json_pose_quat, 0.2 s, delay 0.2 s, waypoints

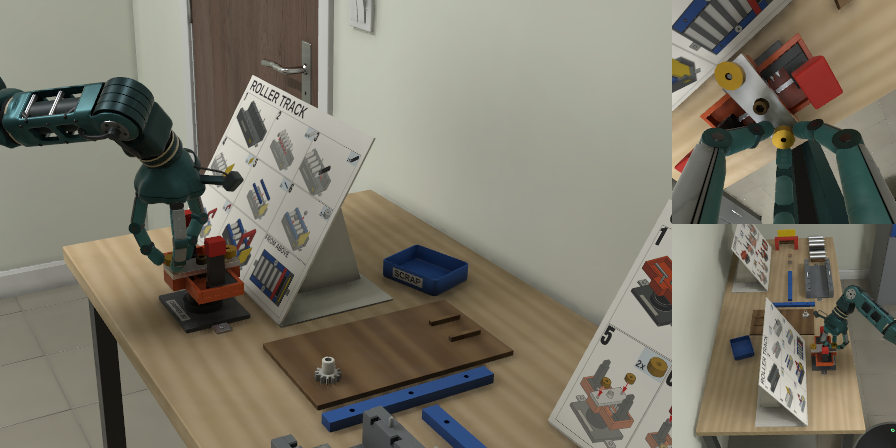R 231 -362 97, -1 1 -100, -100 3 1, 26, tips 0 -22 152, 18 10 152, -18 10 152. Base. Camera -606 -1254 646, 75 54 -38, 59 -81 1
{"arm": {"position": [0.231, -0.362, 0.097], "rotation": [0.000, 0.698, -0.716, -0.004], "gripper": 0.026, "thumb": [0.000, -0.022, 0.152], "index": [0.018, 0.010, 0.152], "middle": [-0.018, 0.010, 0.152]}, "base": [0.000, 0.000, 0.000]}

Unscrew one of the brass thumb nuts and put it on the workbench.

{"arm": {"position": [0.231, -0.361, 0.096], "rotation": [0.000, 0.336, -0.942, 0.000], "gripper": 0.032, "thumb": [0.000, -0.024, 0.152], "index": [0.021, 0.012, 0.152], "middle": [-0.020, 0.012, 0.152]}}
